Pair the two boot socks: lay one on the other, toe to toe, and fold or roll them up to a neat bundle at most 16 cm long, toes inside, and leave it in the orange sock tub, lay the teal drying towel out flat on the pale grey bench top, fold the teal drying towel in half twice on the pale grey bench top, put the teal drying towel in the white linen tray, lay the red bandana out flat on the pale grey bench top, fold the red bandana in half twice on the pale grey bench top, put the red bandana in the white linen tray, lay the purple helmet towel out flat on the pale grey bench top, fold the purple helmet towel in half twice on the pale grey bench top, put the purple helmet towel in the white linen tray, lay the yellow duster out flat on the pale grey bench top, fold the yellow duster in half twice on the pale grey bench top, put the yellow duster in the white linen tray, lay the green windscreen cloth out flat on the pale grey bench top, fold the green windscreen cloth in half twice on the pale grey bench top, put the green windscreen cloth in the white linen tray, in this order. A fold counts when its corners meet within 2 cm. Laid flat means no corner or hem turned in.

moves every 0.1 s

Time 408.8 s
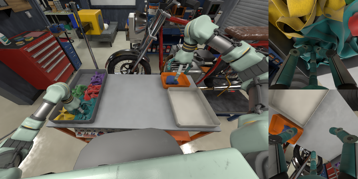C550 R564591359499600500401499489099t500443647i550529647m450529646e610552309 L400651324500600499493501600007t500508648i510494648m487493648e377608260 E493550

L500484499t500475485i472517478m531518477
L500473499
L500465498t500476485
L500459498
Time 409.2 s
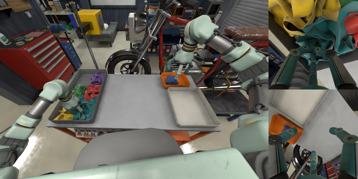C550 R564591359499600500401499489099t500443647i550529647m450529646e610552309 L400644324500600499493501600005t500506647i508494647m488493648e374603261 E493550

L500456497
L500461497
L501469498
L501481498
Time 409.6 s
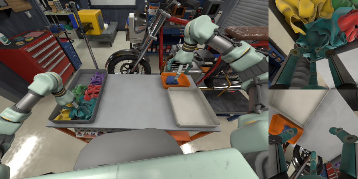C550 R564591359499600500401499489099t500443647i550529647m450529646e610552309 L400632323500600499493501600005t500506647i508494647m488493648e368592264 E493550

hold
hold
hold
hold
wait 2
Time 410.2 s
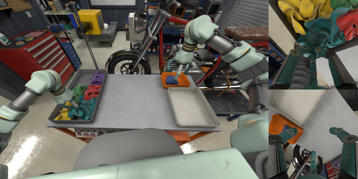C550 R564591359499600500401499489099t500443647i550529647m450529646e610552309 L400630323500600499493501600005t500506647i508494647m488493648e368590264 E493550

L500488499501500497500e500499502
L500477500502500495500
L500461502504499492500
L500451503505498490500
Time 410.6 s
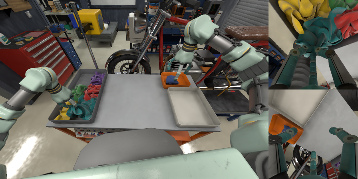C550 R564591359499600500401499489099t500443647i550529647m450529646e610552309 L400624324505600501493500600005t500506647i508494647m488492648e366588264 E493550

L499443503506498488500
L499440502506498487500
L498438502506499487500
L499438502506499486500
